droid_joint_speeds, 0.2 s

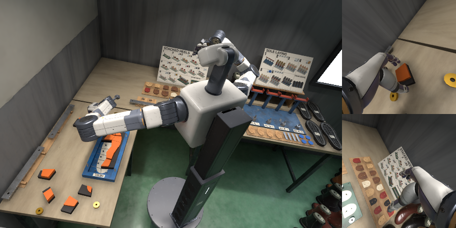R joints 72 62 -43 112 -112 95 -141, 538 -317 377, 0 0 -100, 100 0 0, 96, tips 15 -12 123, 21 106 124, 4 106 125, -13 107 122, -28 104 102. L joints 49 65 -75 101 23 -60 86, 559 411 40, 9 5 -99, -87 -49 -10, 79, tips 15 -1 125, 24 -96 126, 6 -94 125, -10 -40 66, -21 -39 59. Torso joints 758. Camera -471 631 1066, 57 -46 -68, -50 -85 16

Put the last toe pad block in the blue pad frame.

[0.00, 0.00, 0.00, 0.00, 0.00, 0.00, 0.00, 0.00, 0.000, 0.000, 0.000, 0.000, 0.000, 0.000, 0.000, 0.000, 0.000, 0.000, 0.000, 0.000, 0.000, 0.000, 0.000, -0.03, -0.03, -0.01, -0.02, -0.04, 0.01, 0.03, 0.17, 0.000, 0.000, 0.000, 0.000, 0.000, 0.000, 0.000, 0.000, 0.000, 0.000, 0.000, 0.000, 0.000, 0.000, 0.000, 0.000]
